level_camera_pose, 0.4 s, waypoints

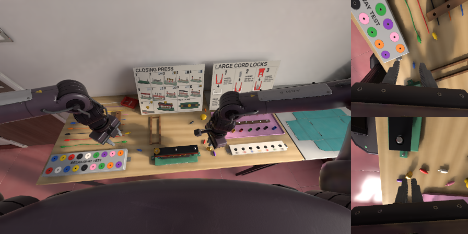R 175 583 230, 1 100 0, -25 0 97, 8. L -281 534 232, 0 100 0, 40 0 92, 42. Base. Head -2 56. Camera 690, 0 83 55, 100 0 0
R544646308501600500475500597008 L430633308500600500540500592042 B500500500 E500500

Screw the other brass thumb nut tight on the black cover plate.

R550651308500600500475500597044 E499500
